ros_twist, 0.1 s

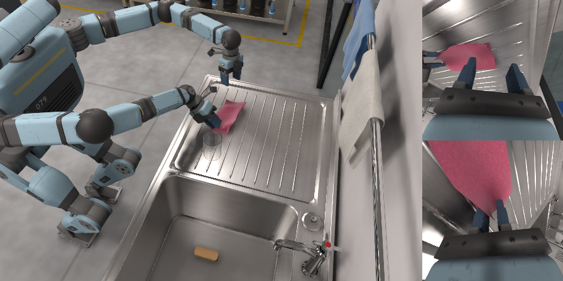R 712 165 922, 68 3 -73, 72 -22 66, 18. L 721 359 1003, 7 -12 -99, 50 86 -7, 60. Camera 944 -663 1831, -19 62 -76, 96 29 0

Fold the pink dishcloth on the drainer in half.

right_twist: {linear: {x: -0.106, y: -0.017, z: 0.041}, angular: {x: 0.05, y: 0.01, z: -0.05}}
right_gripper: {position: 0.018}
left_twist: {linear: {x: 0.000, y: 0.000, z: 0.000}, angular: {x: 0.00, y: 0.00, z: 0.00}}
left_gripper: {position: 0.060}
